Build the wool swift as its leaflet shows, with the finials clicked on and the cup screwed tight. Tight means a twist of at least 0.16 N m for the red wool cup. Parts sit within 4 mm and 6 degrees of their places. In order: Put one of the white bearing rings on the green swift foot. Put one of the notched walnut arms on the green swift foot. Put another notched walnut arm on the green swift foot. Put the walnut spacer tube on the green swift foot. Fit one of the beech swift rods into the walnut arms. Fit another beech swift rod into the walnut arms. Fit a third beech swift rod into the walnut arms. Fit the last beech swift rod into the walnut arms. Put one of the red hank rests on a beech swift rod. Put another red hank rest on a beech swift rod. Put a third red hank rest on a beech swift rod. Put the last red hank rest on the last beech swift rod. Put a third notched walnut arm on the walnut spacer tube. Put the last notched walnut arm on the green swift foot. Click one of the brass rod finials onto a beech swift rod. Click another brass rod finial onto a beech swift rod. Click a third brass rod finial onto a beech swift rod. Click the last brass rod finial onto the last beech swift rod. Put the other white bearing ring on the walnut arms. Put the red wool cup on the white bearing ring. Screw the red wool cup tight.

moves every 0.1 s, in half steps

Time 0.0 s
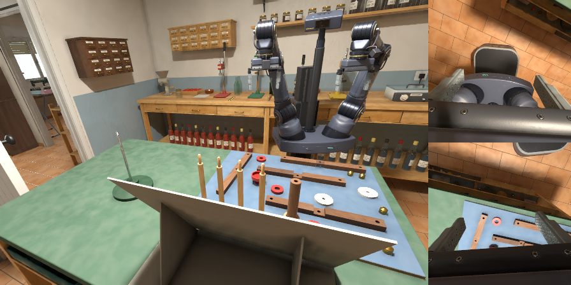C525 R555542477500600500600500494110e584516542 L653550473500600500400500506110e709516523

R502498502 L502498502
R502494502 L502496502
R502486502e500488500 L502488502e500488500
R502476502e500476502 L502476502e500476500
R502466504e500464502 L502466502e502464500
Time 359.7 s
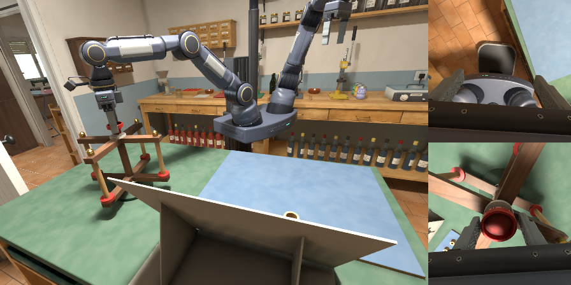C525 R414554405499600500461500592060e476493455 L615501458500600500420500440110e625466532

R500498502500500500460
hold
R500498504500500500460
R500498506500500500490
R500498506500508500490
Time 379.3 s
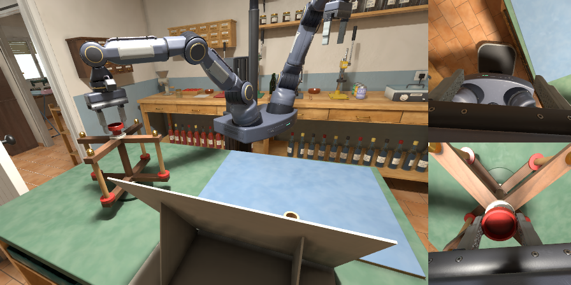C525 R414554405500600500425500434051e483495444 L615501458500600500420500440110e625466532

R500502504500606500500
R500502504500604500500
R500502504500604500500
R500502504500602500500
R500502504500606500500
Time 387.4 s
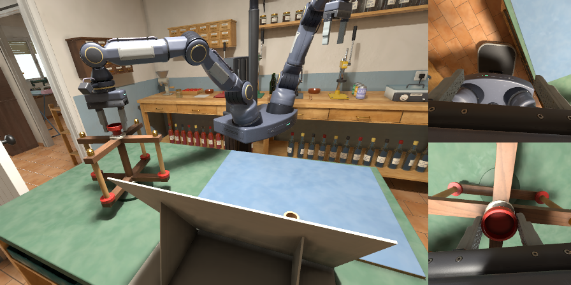C525 R414555405499600500400499494058e483495443 L615501458500600500420500440110e625466532

hold
hold
hold
R502490502
R500474502
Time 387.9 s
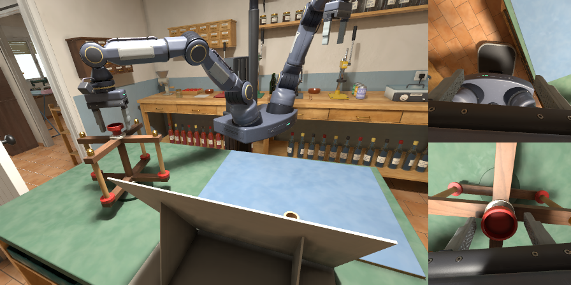C525 R414554405500600500400500495074e483495443 L615501458500600500420500440110e625466532

R500458504
R504446506
R515448513
R530462524
R545476535
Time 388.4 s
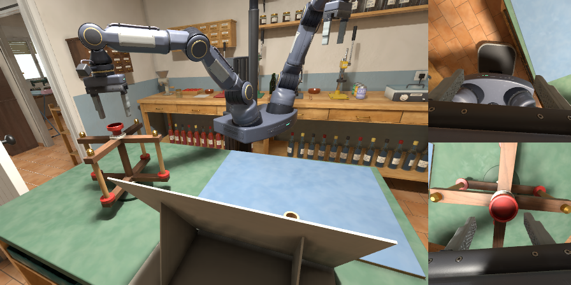C525 R416543407499600500400499495074e486491445 L615501458500600500420500440110e625466532

R559486546
R566492554
R564494552
R551494545
R538494533
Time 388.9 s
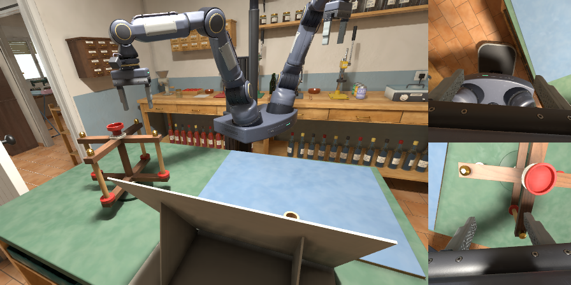C525 R433541420499600499400499495074e501474460 L615501458500600500420500439110e625466532

R523494520
R511496509
hold
hold
hold
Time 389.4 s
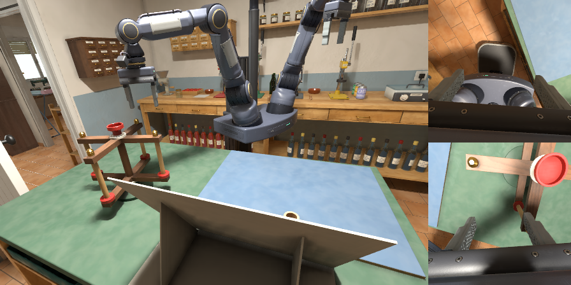C525 R436540422499600500400499495074e502472464 L615501458500600500420500440110e625466532

hold
hold
hold
hold
hold
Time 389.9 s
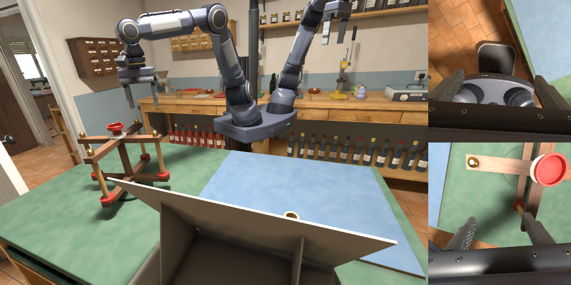C525 R436540422500600500400500495074e502472463 L615501458500600500420500440110e625466532

done
